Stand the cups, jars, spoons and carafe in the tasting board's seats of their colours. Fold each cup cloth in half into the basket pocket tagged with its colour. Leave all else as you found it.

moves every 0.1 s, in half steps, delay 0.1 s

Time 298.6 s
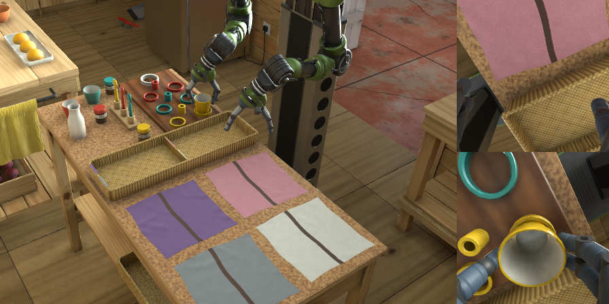C538 R487779688500600500599500517056t500462645i512534647m488535647e521737774 L528766625495600498400495492126t500575645i512426647m488426647e605732689

R500510500
hold
R502504502
hold
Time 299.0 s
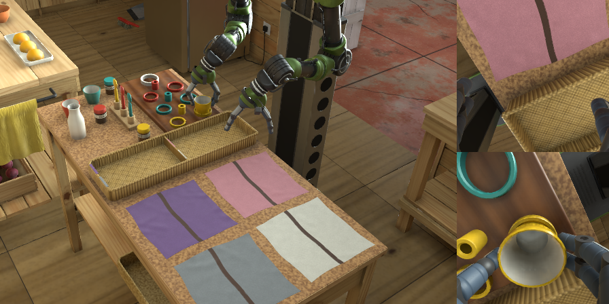C538 R487780687500600499599501517056t500462645i512534647m488535647e521737774 L528766625495600498400495492126t500575645i512426647m488426647e605732689

hold
R502506502
R502510502
hold
hold
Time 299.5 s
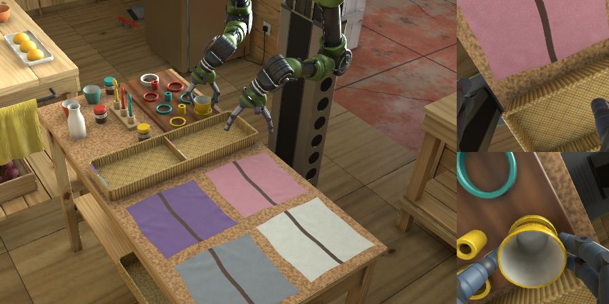C538 R487781687500600499599501517055t500462645i512534647m488535647e521737774 L528766625495600498400495492126t500575645i512426647m488426647e605732689

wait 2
Rt500505500i500496499m500495499
Rt500499500i500500501m500500501
Rt500498500i500502500m500502500
Rt500497500i500503500m500503500
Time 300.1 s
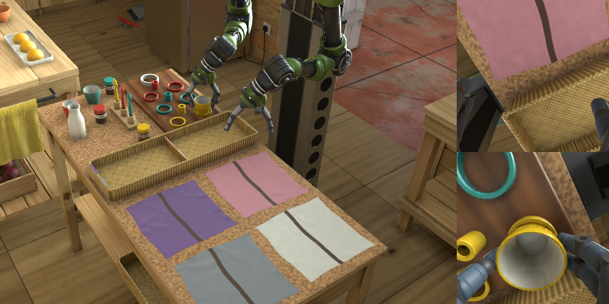C538 R487782687500600499599501517057t500461645i512534647m488535647e521737775 L528766625495600498400495492126t500575645i512426647m488426647e605732689

Rt500497500i500504500m500504500
Rt500493500i500510500m500509500
Rt500487500i500516500m500515500
R500500500t500490500
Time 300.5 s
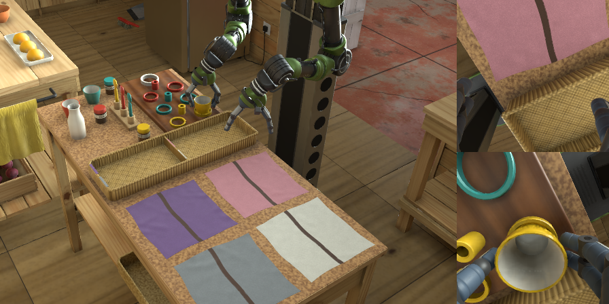C538 R487782688500600499599501517068t500455645i512540647m488541647e521737775 L528766625495600498400495492126t500575645i512426647m488426647e605732689

hold
hold
R500490502
R502476502
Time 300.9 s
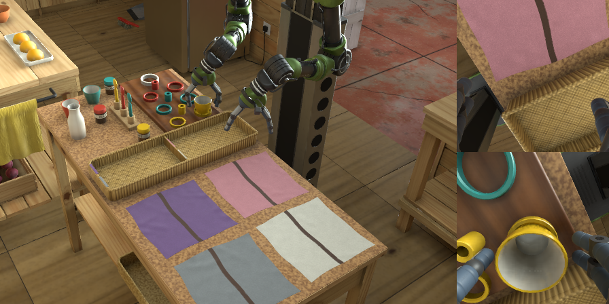C538 R487782687500600499599500517087t500447645i512551647m488551647e521737775 L528766625495600498400495492126t500575645i512426647m488426647e605732689

R502460502
R502450502
R496446502t500499500i500501500
R490450505
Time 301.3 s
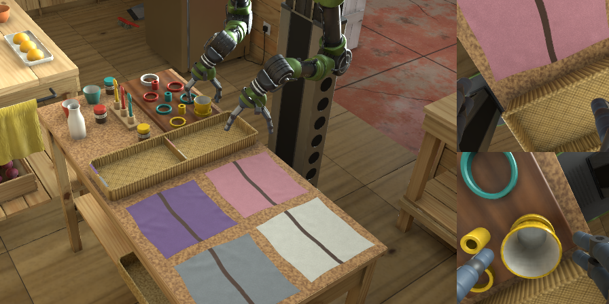C538 R487776688500600499599501517087t500447645i512552647m488552647e521737774 L528766625495600498400495492126t500575645i512426647m488426647e605732689

R477454512502502500500m500501500
R466458521502504500500t500499500i500501500
R453460530500506500500t500498500i500502500m500502500
R444464537500508500500
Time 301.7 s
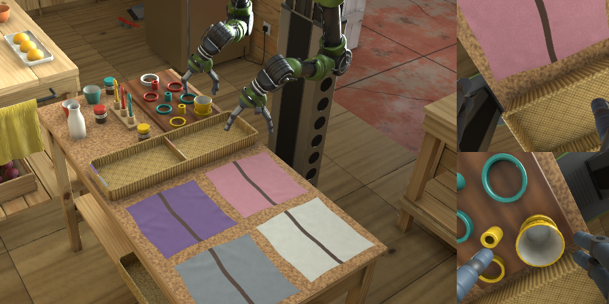C538 R483768690500600500599500516089t500446645i512552647m488552647e522737772 L528766625495600498400495492126t500575645i512426647m488426647e605732689

R438468539500508500500t500498500i500502500m500502500
R434470538500508500500
R439474533500508502500t500498500i500502500m500502500
R447476529t500499500
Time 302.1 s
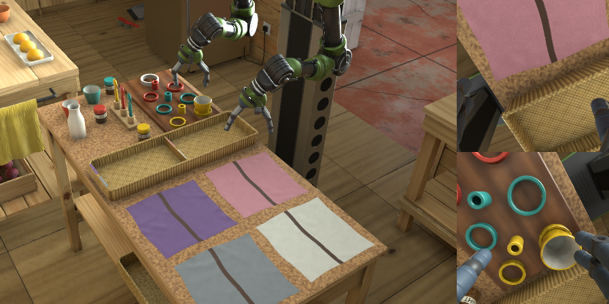C538 R473763696500600499599500511092t500444645i512554647m488554647e525737771 L528766625495600498400495492126t500575645i512426647m488426647e605732689

R464482523502506502500
R478488516
hold
R498498504500500500500
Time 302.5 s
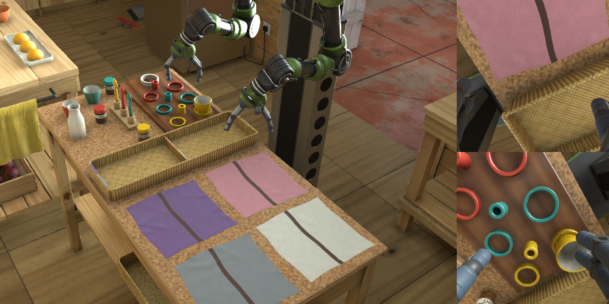C538 R467761699500600500600500508094t500444645i512555647m488555647e526737769 L528766625495600498400495492126t500575645i512426647m488426647e605732689

hold
hold
hold
R485496507500502500500
R471492515500506500500
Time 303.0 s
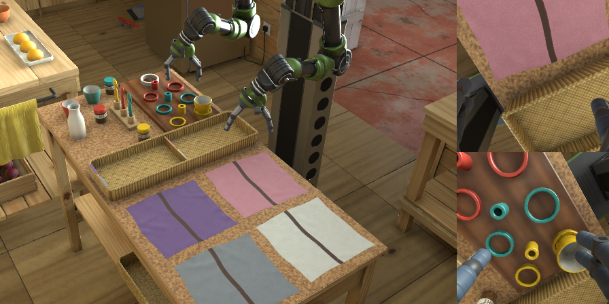C538 R467761700500600500600500508094t500444645i512555647m488555647e527737769 L528766625495600498400495492126t500575645i512426647m488426647e605732689

R454486524500510500500
R445484529500512500500
R435480534500512500500
R428480538500512502500
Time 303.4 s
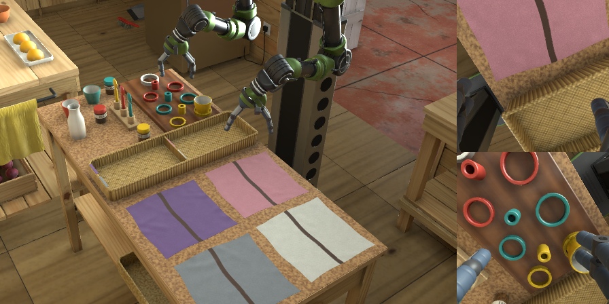C538 R460759703500600500600500503094t500444645i512555647m488555647e527738766 L528766625495600498400495492126t500575645i512426647m488426647e605732689

R422480539500514502500
R420480541502514502500
R418480541500516500500
R416480543502516500500
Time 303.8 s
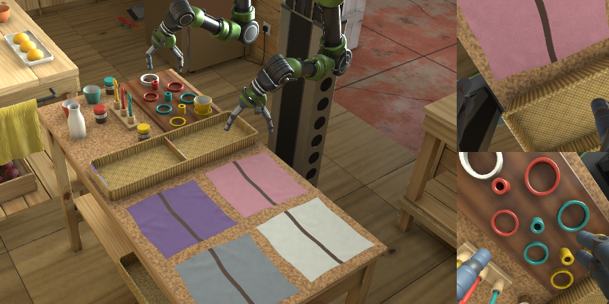C538 R448756709500600499600500496094t500444645i512555647m488555647e524739760 L528766625495600498400495492126t500575645i512426647m488426647e605732689

R414482538500516500500
R413484534502514502500
R415488527500514502500
R416492521500514502500
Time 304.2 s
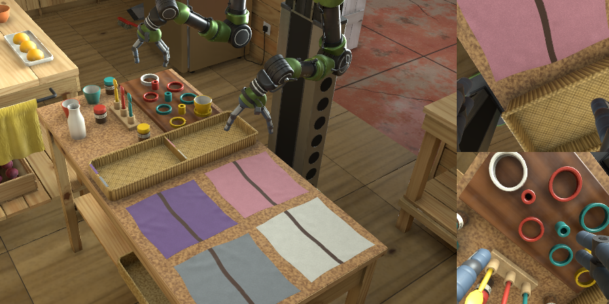C538 R434753715500600500599500488094t500444645i512555647m488555647e517739753 L528766625495600498400495492126t500575645i512426647m488426647e605732689

R412496514500514502500
R409500510502514502500
R399504505502516502500
R394508498500516500500
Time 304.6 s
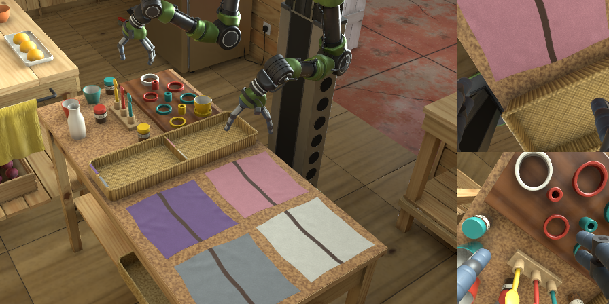C538 R420753718500600500598500480094t500444645i512555647m488555647e506739748 L528766625495600498400495492126t500575645i512426647m488426647e605732689

R388512494500516500500
R388516490500516502500
R391518486500514502500
R397520483500514502500
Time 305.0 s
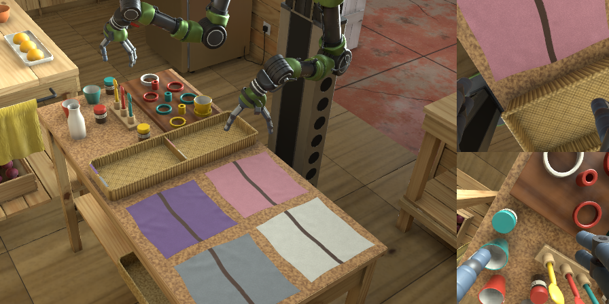C538 R402755717500600500596499471094t500444645i512555647m488555647e492735743 L527766625495600498400495492126t500575645i512426647m488426647e605732689

R410522478500510502500
R424524475
R440532473500504502500
R450538471
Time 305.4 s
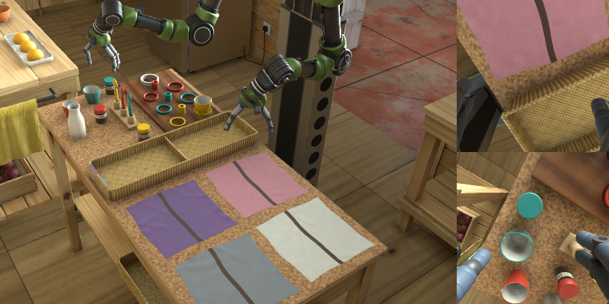C538 R387759714500600500594500466094t500444645i512555647m488555647e480731738 L527766625495600498400495492126t500575645i512426647m488426647e605732689

R460548470
R466554473
R474560478
R479558484
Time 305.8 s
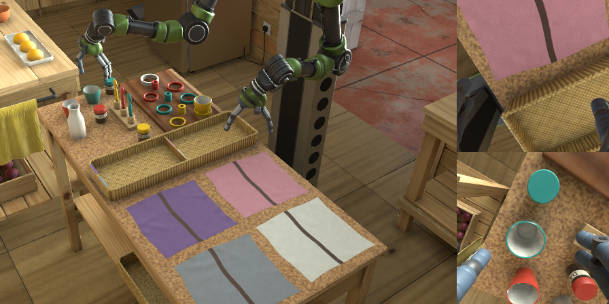C538 R380767709500600500594500465094t500444645i512555647m488555647e475728736 L527766625495600498400495492126t500575645i512426647m488426647e605732689

R489558491
R494554495
R498552498
R500548498
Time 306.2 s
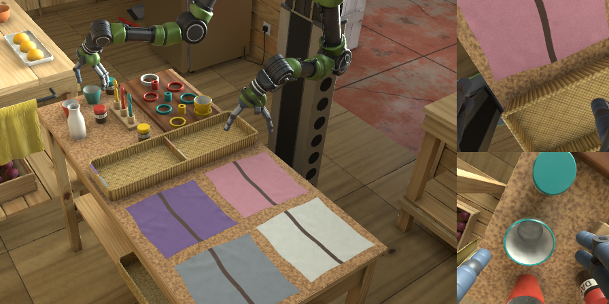C538 R377776708500600500594500466094t500444645i512555647m488555647e474727735 L527766625495600498400495492126t500575645i512426647m488426647e605732689

R502542500
R502534500
R502522500
hold
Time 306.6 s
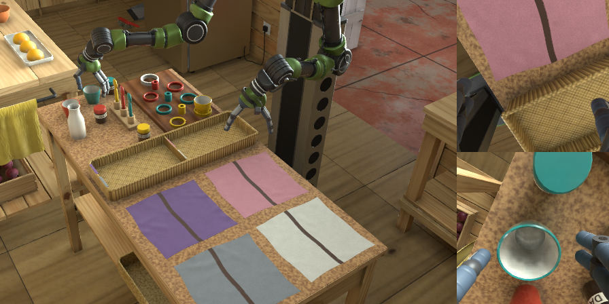C538 R377783708500600500594500466094t500444645i512555647m488555647e474727735 L527766625495600498400495492126t500575645i512426647m488426647e605732689

hold
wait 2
R500500502t500505500i500496500m500496500
R496500504
Rt500505500i500496500
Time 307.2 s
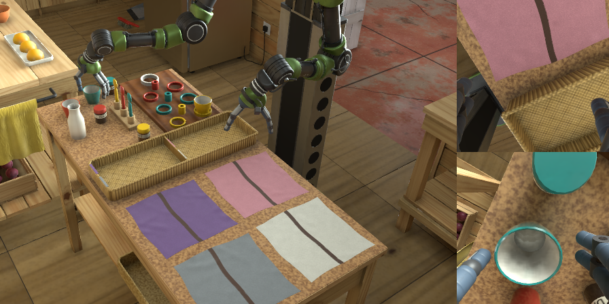C538 R377784707500600500594500466093t500444645i512555647m488555647e474727735 L528766625495600498400495492126t500575645i512426647m488426647e605732689

Rt500505500i500496500m500496500
Rt500505500i500496500m500496500
R502498500t500505500i500496500m500496500
Rt500505500i500496500m500496500
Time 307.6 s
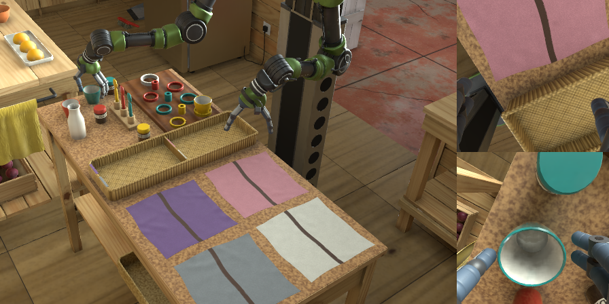C538 R377785708500600500594500466081t500451645i512550647m488550647e473727735 L527766625495600498400495492126t500575645i512426647m488426647e605732689

Rt500505500i500496500m500496500
Rt500505500i500496500m500496500
Rt500505500i500495500m500496500
Rt500505500i500495500m500495500
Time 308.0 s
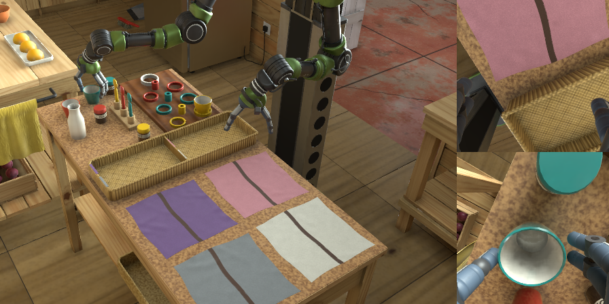C538 R377785708500600500594500466071t500457645i512545647m488545647e473727735 L527766625495600498400495492126t500575645i512426647m488426647e605732689

Rt500505500i500495500m500495500
Rt500499500i500495500m500495500
Ri500495500m500495500
Ri500495500m500495500
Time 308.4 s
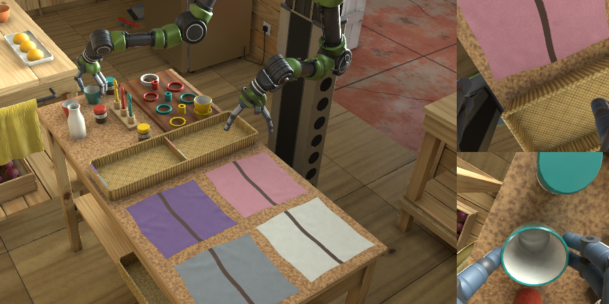C538 R377785708500600500594500466062t500460645i512539647m488539647e473727735 L527766625495600498400495492126t500575645i512426647m488426647e605732689

Ri500495500m500495500
Ri500495500m500495500
Ri500495500m500495500
Ri500499500m500494500
Rt500505500i500498499m500498499
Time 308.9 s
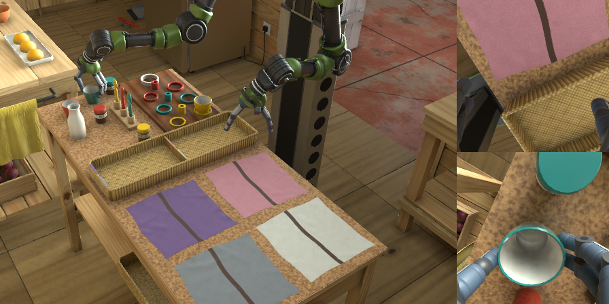C538 R377785708500600500594500466059t500458645i512534647m488534647e473727735 L528766625495600498400495492126t500575645i512426647m488426647e605732689

Rt500510499i500495499m500496499
R502496500t500514498i500492498m500493498
R502484500t500512498
R504468500t500512498i500490498m500490498
R504450502
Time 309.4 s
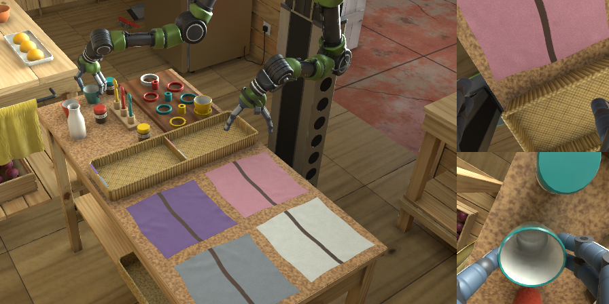C538 R377784708500600500594500465056t500461645i512534646m488534647e473727735 L527766625495600498400495492126t500575645i512426647m488426647e605732689

R504440502t500511499
R506436505
R508436505
R515440509
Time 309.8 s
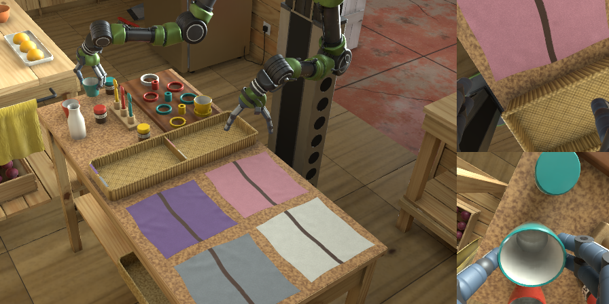C538 R377775708499600500594500466056t500460645i512534646m488534647e474727735 L527766625495600498400495492126t500575645i512426647m488426647e605732689

R525442514
R540444524
R555444531
R569446538
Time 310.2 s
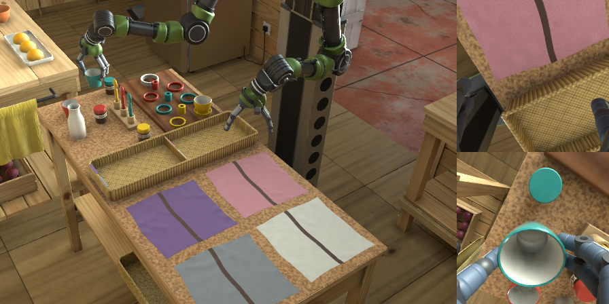C538 R381766711499600500594500466056t500460645i512534646m488534647e476728736 L527766625495600498400495492126t500575645i512426647m488426647e605732689

R577454541
R580464543
R583474542
R583484536500498498500
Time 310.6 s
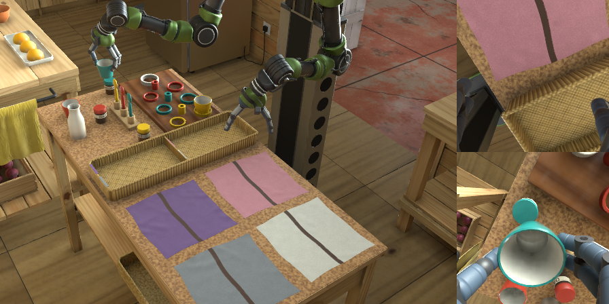C538 R393759717499600500594501466056t500460645i512534646m488534647e484732740 L528766625495600498400495492126t500575645i512426647m488426647e605732689

R584490530500496500500
R588494522500492500500
R595496515500488500500
R602498509500484498500
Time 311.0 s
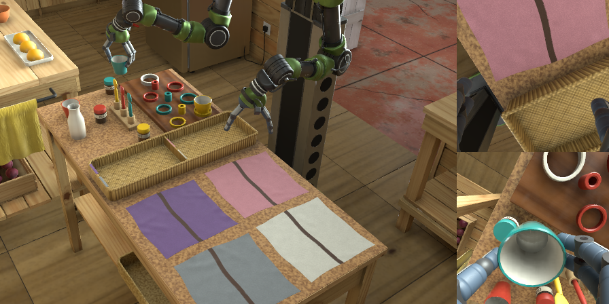C538 R406757721499600499595501468056t500460645i512534646m488534647e495736744 L527766625495600498400495492126t500575645i512426647m488426647e605732689

R606502504500482498500
R609504498500480498500
R609506494500478500500
R607508490500476500500
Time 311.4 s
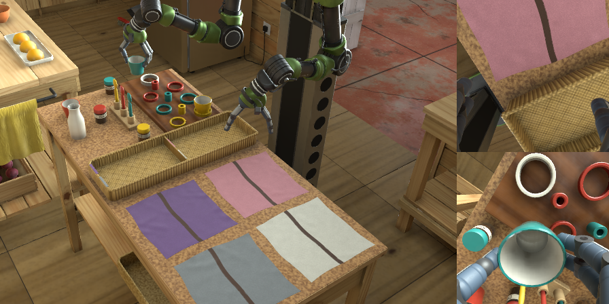C538 R423758721499600500597501478056t500460645i512534646m488534647e509739749 L528766625495600498400495492126t500575645i512426647m488426647e605732689

R608506486500476500500
R606506483500476498500
R602506481500478498500
R594506482500480498500
